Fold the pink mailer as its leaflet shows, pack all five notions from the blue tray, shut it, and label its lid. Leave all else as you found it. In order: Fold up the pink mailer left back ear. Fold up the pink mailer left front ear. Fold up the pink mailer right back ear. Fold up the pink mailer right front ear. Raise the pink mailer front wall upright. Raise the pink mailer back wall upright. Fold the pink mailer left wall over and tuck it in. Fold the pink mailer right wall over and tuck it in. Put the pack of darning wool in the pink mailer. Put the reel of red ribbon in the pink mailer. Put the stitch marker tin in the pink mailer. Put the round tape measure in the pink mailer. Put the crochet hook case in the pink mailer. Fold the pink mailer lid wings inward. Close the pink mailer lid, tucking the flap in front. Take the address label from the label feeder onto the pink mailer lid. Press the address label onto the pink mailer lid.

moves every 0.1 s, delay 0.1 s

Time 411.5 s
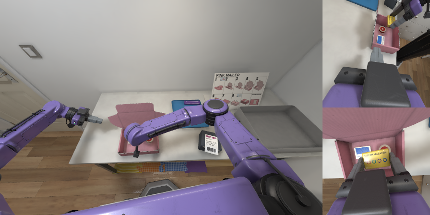C551 R467653322496591541599500512074e553589318 L410637338583555501509488401000e370585256 E491550

R452500497e452505487
R473499499500502501500e474502492
hold
R500500501
hold
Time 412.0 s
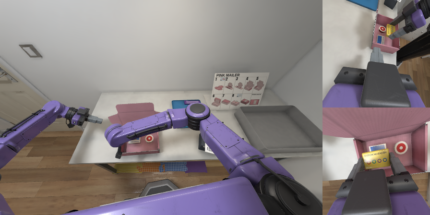C551 R452653321497591541600500507074e535590314 L410637338584555501509488401000e371585256 E491550

hold
hold
R497517508
R496534515
R496550515e494525490
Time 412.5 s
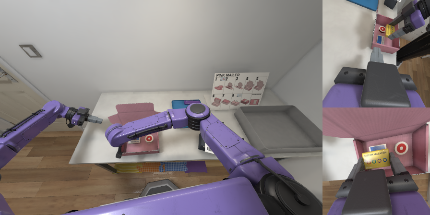C551 R452655322497591541600500507074e535590314 L410637338584555501509488401000e371585256 E491550

R498555510e495528489
R500548503e496525490
R501537500e497518492
R501521499
R501511500500500500514
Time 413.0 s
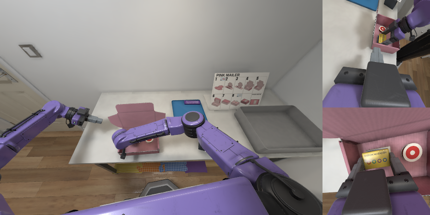C551 R451673325497591541600500507074e532599310 L410637338584555501509488401000e371585256 E491550

R501504500500500500511
hold
R500500500
R500496500
R500476500
R502455500e508479511
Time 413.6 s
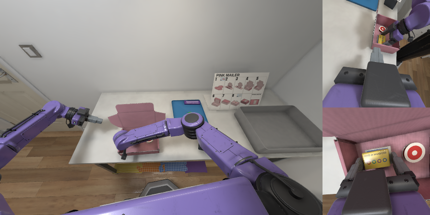C551 R451675325497591541600500507085e532601309 L410637338584555501509488401000e371585256 E491550

R513444501500499500500e519474516
R527447501499498500500e532476518
R547463501499496499500e549479519
R562479501498495498500e561485516
R571492500498494498500e571490511
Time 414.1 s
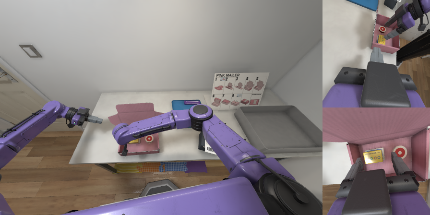C551 R458657326496591540600501509085e541592315 L410637338584555501509488401000e371585256 E491550

R575498499498494498500e574494504
R575499498498494498500e575494498
R575499497498494497500e575492492
R575497497498494497500e576492485
R575497500498493497500e577492477
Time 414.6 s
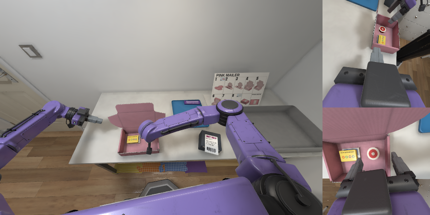C551 R486655325494592538598499518085e570589317 L410637338584555501509488401000e371585256 E491550

R574497507497490497500e577491469
R571498516495487496500e573489464
R562499527494482495500
R552500536493479494487
R544500542493477494500
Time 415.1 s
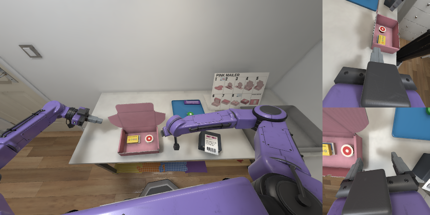C551 R514654329492594532594496533085e599585305 L410637338584555501509488401000e370585256 E491550

R539500545493476494500
R538499545494476494500
R538500545494476494500e508498493
R538500544494476494500
R538501544493475494500
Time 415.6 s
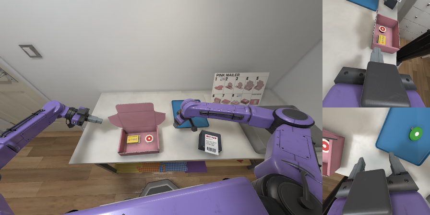C551 R531654347492597521578494562072e608581299 L410637338584555501509488401000e371585256 E491550

R538500544493475494500
R537500544493475495500
R536505544493476495500
R536513544494476494500e481509514
R537525544494476494500e474516518
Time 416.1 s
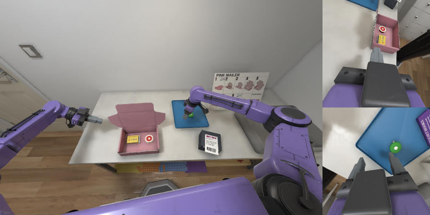C551 R546654364494599508553496585072e606581301 L410637338584555501509488401000e371585256 E491550

R536532541494477494500e471519517
R527528529496483496500
R515517516
hold
hold
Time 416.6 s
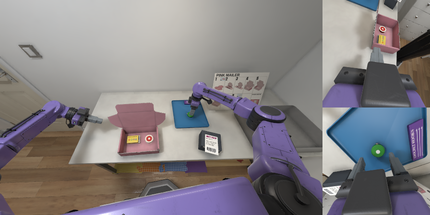C551 R558664378499600499528501596072e596587307 L410638338583555501509488401000e370585256 E491550

hold
hold
R500508501500507500500
R499517502500513500500
R499526501500516500500
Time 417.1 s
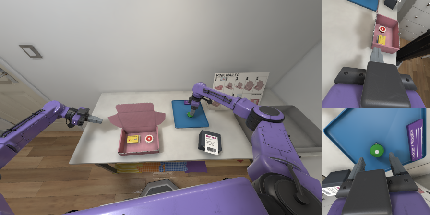C551 R558665379500600500528500596072e596587307 L410637338584555501509488401000e371585256 E491550

R499531501500513500500
R500534500500508500500
R500532501
R500523500
hold
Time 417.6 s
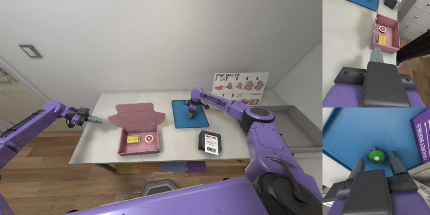C551 R558676380499600499543501590072e592591309 L410637338584555501509488401000e370585256 E491550

hold
hold
R500500500
R500500500500501500460
R500500500500501500460e500504499
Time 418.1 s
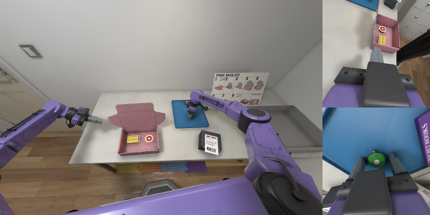C551 R558679380500600500543500590072e590592309 L410637338584555501509488401000e371585256 E491550

R500500500500500500460
R500500500500500500490
R500487499500499500490
R499465497500499500490
R494446489500497500500
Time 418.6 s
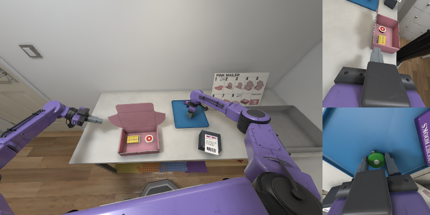C551 R558679380500600500544501590050e591593308 L410638338584555501509488401000e370585256 E491550

R485438477500495500500e528472489
R474443463500492500500e526477488
R465454453499489500500
R459467446499487500500
R456481441499487500500
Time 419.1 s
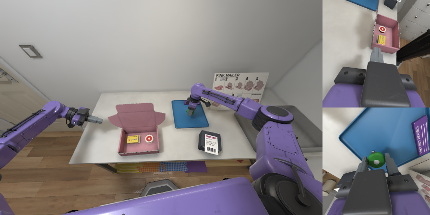C551 R551658371499600501537499593050e600584305 L410638338584555501509488401000e370585256 E491550

R454491438499487500500
R453497437499487500500e500501500
R453499438499487500500
R452500438499487500500
R451500439499487500500
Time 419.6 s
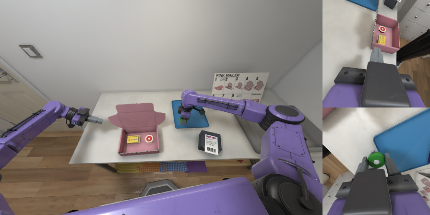C551 R533653347500600501519499598050e603581303 L410638338584555501509488401000e371585256 E491550

R449499442499487500500e476504516
R444500450499488500500
R437501462499489500500
R430502477499491500500e440505528
R425502490500493500500e433508525
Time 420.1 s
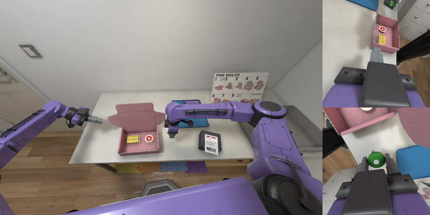C551 R512653326500600500502500600050e592582310 L410637338584555501509488401000e370585256 E491550

R422502498500494501500e427508520
R420502500501495501500e425508514
R433501500e436505508
R456500499501498501500
hold
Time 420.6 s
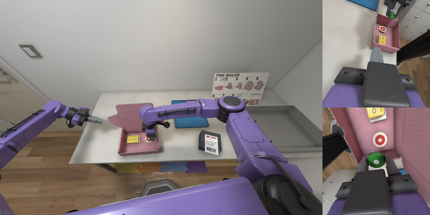C551 R482654323501600499494501600050e564585318 L410638338584555501509488401000e371585256 E491550

hold
hold
hold
hold
hold
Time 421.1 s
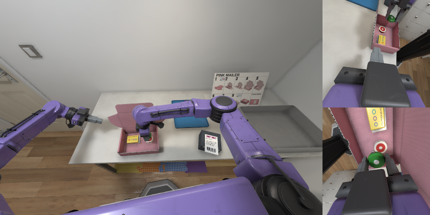C551 R476654323500600500493500600050e559585318 L410637338583555501509488401000e370585256 E491550

R502516508
R504532514
R504547515e498528494
R502550510e497530493
R501543505
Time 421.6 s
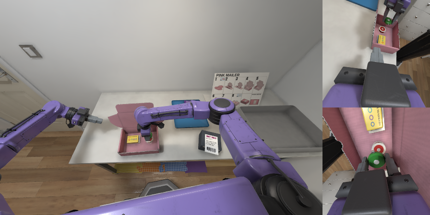C551 R477662327500600500493500600050e558589318 L410637338584555501509488401000e370585256 E491550

R501532501
R501519500
R501509500500500500514
R500503500500500500511
hold
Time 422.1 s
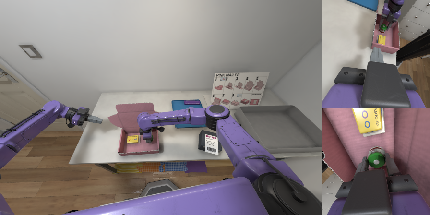C551 R478674328500600500493500600063e557596316 L410637338584555501509488401000e371585256 E491550

hold
R500496500
R501477500e505490503
R503457500e509478506
R514447499e522473506
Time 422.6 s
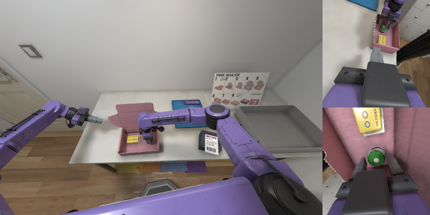C551 R478671328500600500493500600061e557595316 L410637338584555501509488401000e371585256 E491550

R528451497501500500500
R546466495503500500500
R559480494504500500500e560483493
R567489493504501500500e566490486
R570493495504501500500e569493479
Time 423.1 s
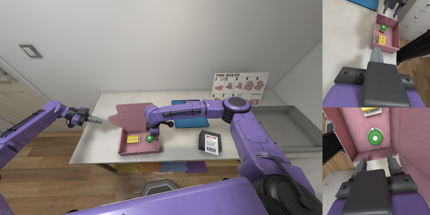C551 R492656327499600504493496600061e571585317 L410637338584555501509488401000e371585256 E491550

R568494506506501500500e564493475
R565496521507501500460e558494472
R557499538508501499460e545497475
R549502551508501499460e534499479
R543504559509501499471e523500484
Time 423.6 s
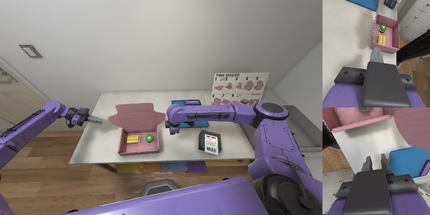C551 R517654333499599513494487599021e596583308 L410637338584555501509488401000e370585257 E491550

R540505563509501500500e517502487
R538506565510502500500e512503490
R538508566510502500500e508504493
R536507566510502500500e504504496
R535507566510501500500e501506498
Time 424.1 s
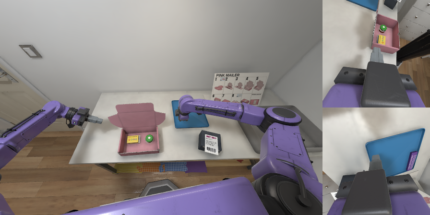C551 R533656358499597525496475597000e603584303 L410638338584555501509488401000e370585256 E491550

R535505566510501501500
R535505566510501501500
R536505566511501501500
R535506565511501500500
R535507565511501500500e485508510
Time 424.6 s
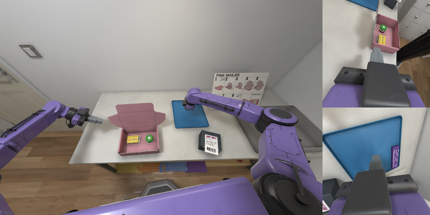C551 R547659384499593537498463593000e602585303 L410638338584555501509488401000e371585256 E491550

R534509564510501500500e480512512
R533513564510501501500e475516513
R532519562510501501500e468519514
R530525557509501501500
R527529552509501500500
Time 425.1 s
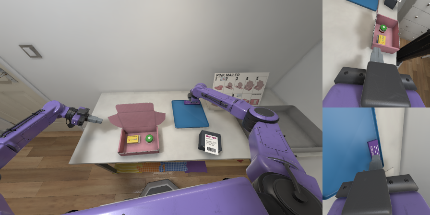C551 R561663409499588548499452588000e594590308 L410637338583555501509488401000e370585256 E491550

R520525539507501500500
R512517523
hold
hold
hold
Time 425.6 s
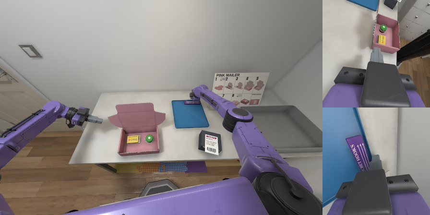C551 R568671421499584554500446584000e578597312 L410637338584555501509488401000e371585256 E491550

hold
hold
hold
R499500499
R499500499
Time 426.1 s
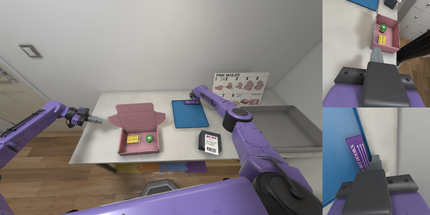C551 R567671421499584554500446584000e578597312 L410637338584555501509488401000e371585256 E491550

hold
hold
R499505499501501500500
R499511497502501500500
R500514496
R501513497
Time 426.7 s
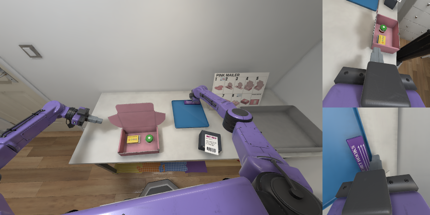C551 R567672421500584555500445584000e578597312 L410637338584555501509488401000e371585256 E491550

R501510498
R500507499
R500504499
hold
hold
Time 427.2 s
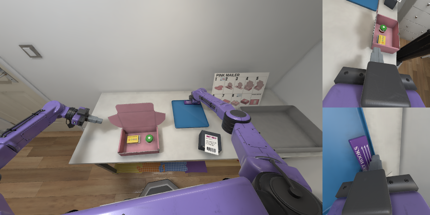C551 R567676420500583556501444583000e577599312 L410637338584555501509488401000e371585256 E491550

hold
R501502497
R500503494
R500503490499500500500
R499502487497500500500
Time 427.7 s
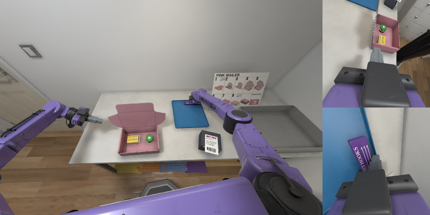C551 R567676419500583556501444583000e579599312 L410637338584555501509488401000e371585256 E491550

R498501481494500500500
R497501477491500500500e516497495
R497501481
hold
hold
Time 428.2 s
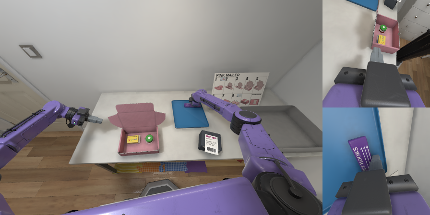C551 R566677412500587549501451587000e585597310 L410637338584555501509488401000e371585256 E491550

R500500499499500500500
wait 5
R501500500
hold
hold
R501500500
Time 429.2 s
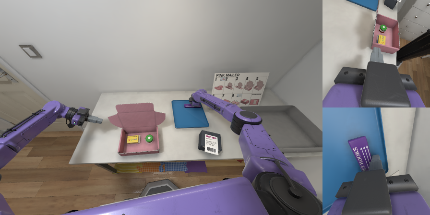C551 R566677412500588548501452588000e586597309 L410637338584555501509488401000e371585256 E491550

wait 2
R497500484494500500500
R495501469487500500500
R492501456481500500500
R492501452479500500500
R492501455481500500500e512495495
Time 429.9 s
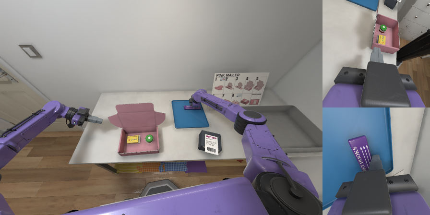C551 R565678405500592539501461592000e589595308 L410637338584555501509488401000e371585256 E491550

R494498462484500500500e511496495
R497485474486500500500e506494500
R500472482485500500540e502488503
R500466481482499500540e499486504
R500470475481499500540
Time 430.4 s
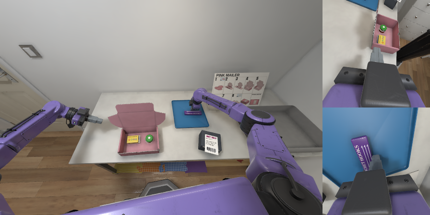C551 R563675391500598518501482598005e593592307 L410637338584555501509488401000e370585256 E491550

R500480477485499500522
R500489485491500500500
hold
hold
hold
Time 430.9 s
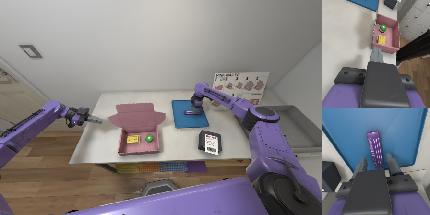C551 R563667384500600501501499600058e594589308 L410637338584555501509488401000e370585256 E491550

R501514498
R503527496
R503538495
R502536497
R500525499
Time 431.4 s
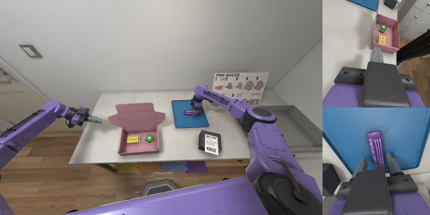C551 R564673383500600500501500600058e593591308 L410637338584555501509488401000e371585256 E491550

R500513500
hold
hold
hold
R500500500500500500460
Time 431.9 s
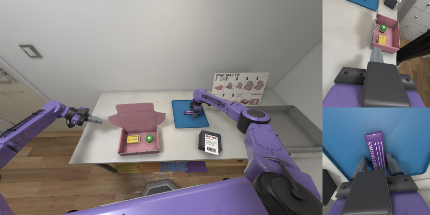C551 R564679383500600500501500600058e591594308 L410637338584555501509488401000e371585256 E491550

R500500500500500500460
R500500500500500500460
R500500500500500500490
R499488499500500500490e505497498
R497466497500500500490e514487496
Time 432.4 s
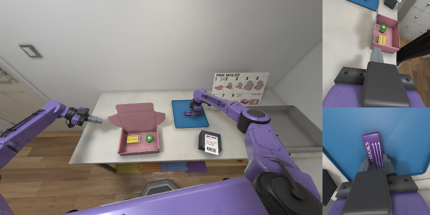C551 R564679383500600500501500600037e590594308 L410637338584555501509488401000e371585256 E491550

R491446490e523478493
R484438479e528473490
R475444465499499500500e529475486
R468454455
R462467448499498500500
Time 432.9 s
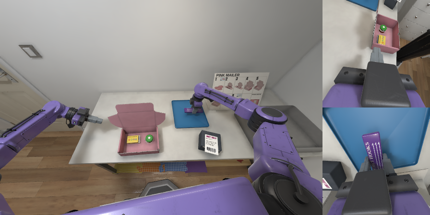C551 R559662378500600501501499600037e599586305 L410637338584555501509488401000e370585256 E491550

R458479445
R456489442499498500500e510493493
R454495440498498501500e504498497
R454499439498498501500e501501499
R454499439499498500500e496501503
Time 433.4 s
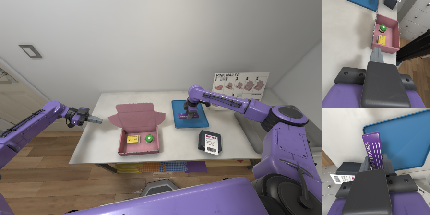C551 R543653357500600501498499600037e605581301 L410637338584555501509488401000e370585256 E491550

R454500439499498500500e493500506
R454500439499498500500e489502509
R454500440499498500500
R452499442
R448499449500498500500e467502522
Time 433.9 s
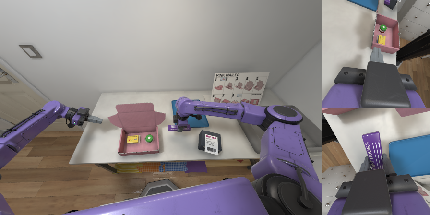C551 R525653333500600500496500600037e602582304 L410637338584555501509488401000e371585256 E491550

R441499460e453503527
R434500473e443506528
R429501484e433505527
R425502490499499501500e429506522
R424502492e426506516
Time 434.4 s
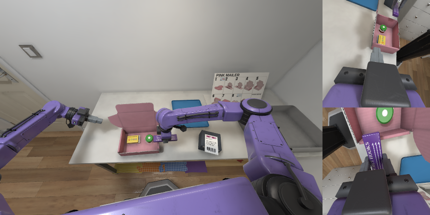C551 R501653318501600500494500600037e583583314 L410637338583555501509488401000e370585256 E491550

R424501492500499501500e426505510
R425500492e428503504
R438499493e439504499
R460499496e463502498
hold
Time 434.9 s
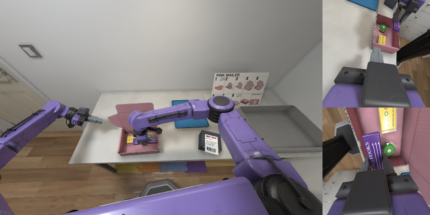C551 R472654314501600499493501600037e554585318 L410637338584555501509488401000e371585256 E491550

hold
hold
hold
hold
hold
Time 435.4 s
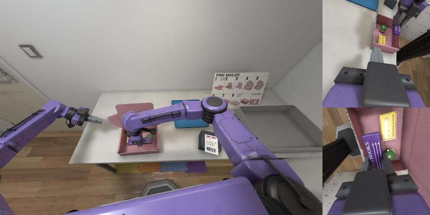C551 R467653314500600500493500600037e550585318 L410637338583555501509488401000e370585256 E491550

R499521500
R500542499e496526494
R499561499e494536491
R498565500e493537489
R498555500e494532489
